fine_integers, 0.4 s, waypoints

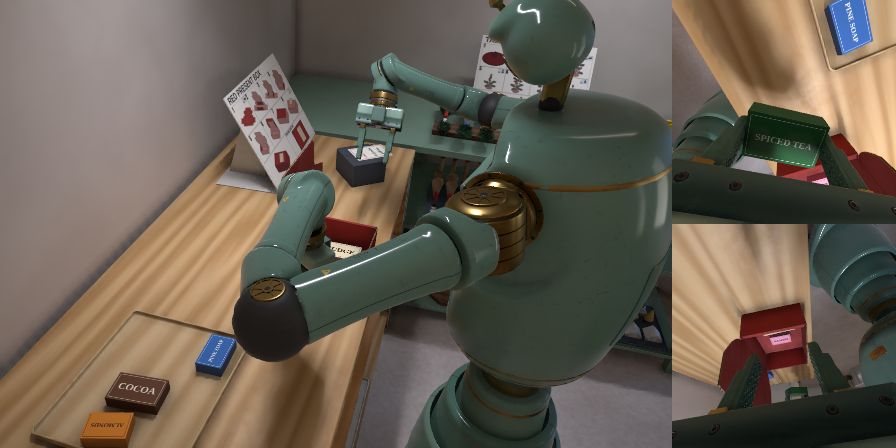R 478 -183 1001, -18 54 -82, -94 -33 -1, 55. L 350 267 943, 0 -1 -100, 96 -29 0, 78. Base. Camera -74 860 1597, 43 -70 -56, -83 -55 5
47775,-18260,100120,-22013,15630,6872,5526,35046,26711,94349,25234,18640,-60,7788,0,0,0

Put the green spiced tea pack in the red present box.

47796,-18301,100095,-22003,15628,6880,5526,38300,15286,92489,20956,23431,-173,6917,0,5,0
